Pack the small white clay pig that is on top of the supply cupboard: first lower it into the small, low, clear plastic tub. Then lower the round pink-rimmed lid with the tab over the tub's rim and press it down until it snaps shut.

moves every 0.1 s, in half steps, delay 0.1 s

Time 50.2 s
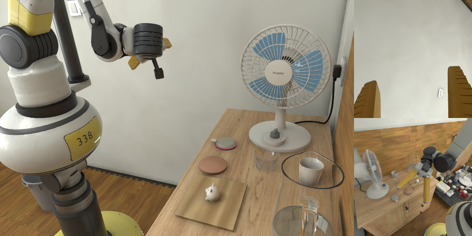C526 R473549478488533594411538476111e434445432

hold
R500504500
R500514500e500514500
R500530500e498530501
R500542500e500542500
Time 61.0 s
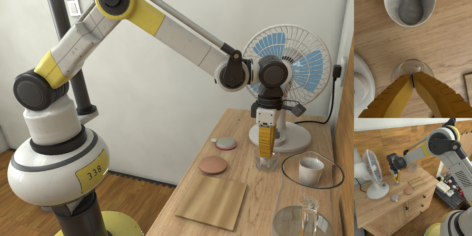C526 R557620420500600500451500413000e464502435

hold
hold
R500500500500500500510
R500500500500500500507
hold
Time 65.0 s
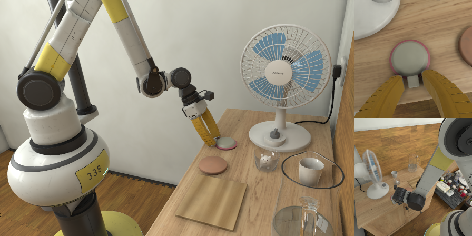C526 R522629462541589481459500409034e449487462

hold
hold
hold
hold
hold
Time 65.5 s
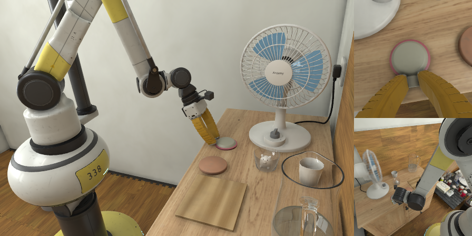C526 R522628462541589481459500409017e449487462

hold
R500502500500500500494
hold
hold
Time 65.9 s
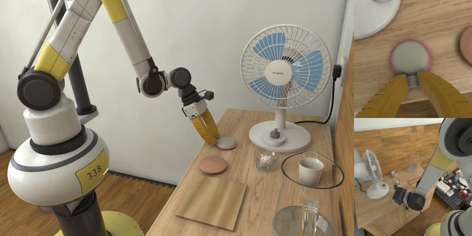C526 R522628462541589481459500409017e449487462

R504478494
R511454483
R521436466
R533434451
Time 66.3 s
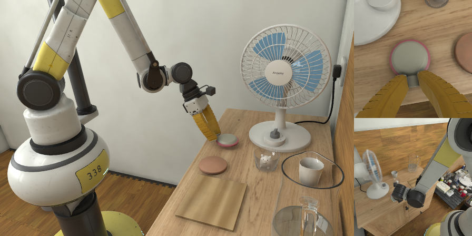C526 R524622459541589481459500409017e445484460

R542438441
R543446434
R549464427
R553484422
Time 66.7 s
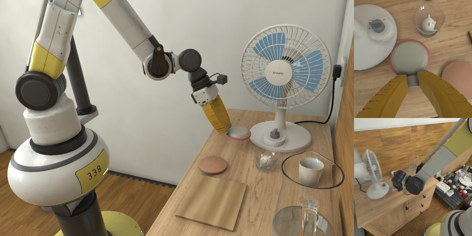C526 R532610447540590482459500409017e437478452

R556496418499500498500
R553502420
R545502429
R537502445
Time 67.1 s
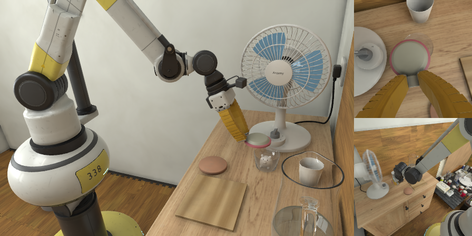C526 R543609430541590482459500409017e441480445

R520502469
R506500489
hold
R501500502
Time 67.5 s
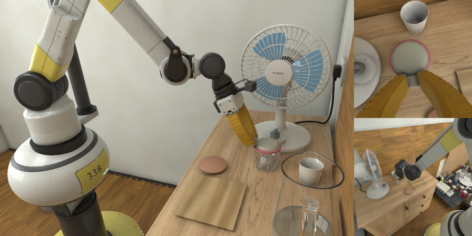C526 R547609425541589482459500409017e444482442

hold
hold
R500514500
R502528499
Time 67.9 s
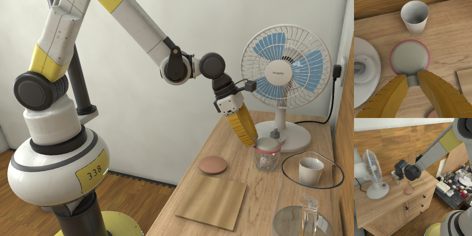C526 R547610425541589482459500409017e444482442

R503530501
R500522500
R498516501
R500514500
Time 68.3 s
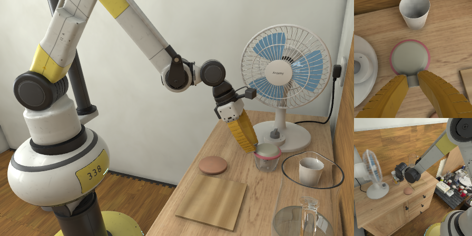C526 R547615425541589482459500409017e448485442

hold
R500504500
hold
hold
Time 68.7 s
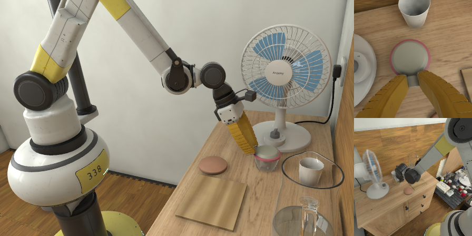C526 R547617425541589482459500409017e449486442

R500500500500500500510
hold
hold
hold
hold
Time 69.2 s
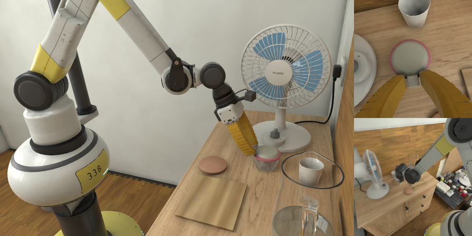C526 R547617425541589482459500409026e449486442

hold
R504480499
R511464496
R527468487
R544488481
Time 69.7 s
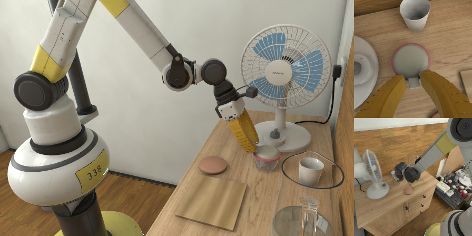C526 R548613424541589482459500409026e447484442

R553502477
R548506479
R529512487
R512516493
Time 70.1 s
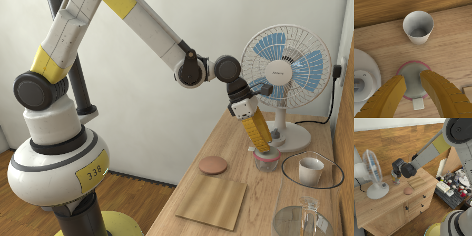C526 R558612420541589482459500409026e451488440

R502516499
R500516500
hold
hold
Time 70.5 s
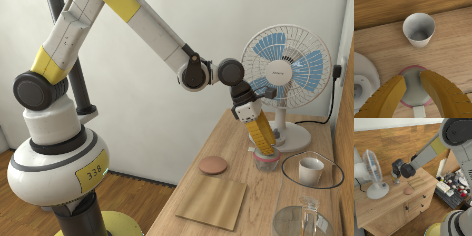C526 R559614419542589482459500409026e453489440

hold
R496486501500500500540
R488460502500500500540
R464440505499498496540
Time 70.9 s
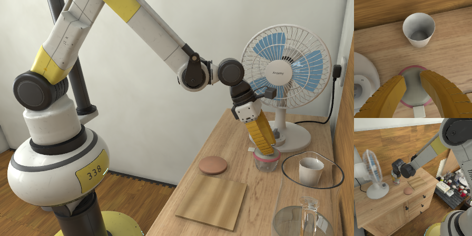C526 R559613420541589482459500409026e452489440

R439436509498498494540
R433446511497500493540
R443460509498500494540
R468480506499500496540
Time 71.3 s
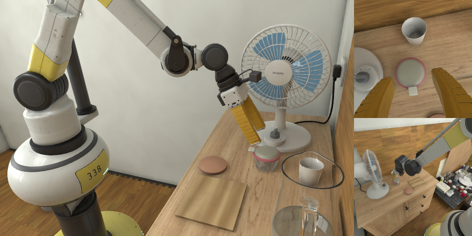C526 R549601421545587481460501408067e439479442

R489492500499500498540
R502500499498502501521
hold
R500500500500500500500
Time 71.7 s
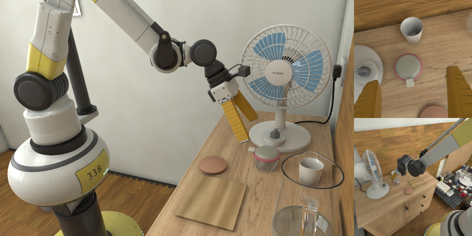C526 R545598422546587480460500409109e434476442

hold
hold
hold
hold
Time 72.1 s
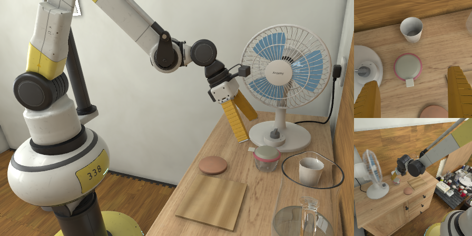C526 R545598422546587480460500409110e434476442

hold
hold
hold
hold
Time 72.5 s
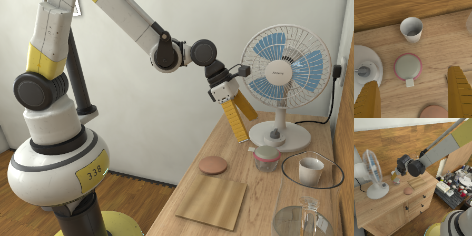C526 R545598422546587480460500409110e434476442

hold
hold
hold
hold
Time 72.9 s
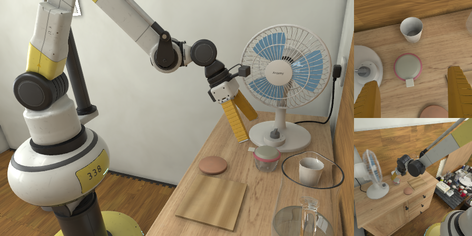C526 R545598422546587480460500409110e434476442

done
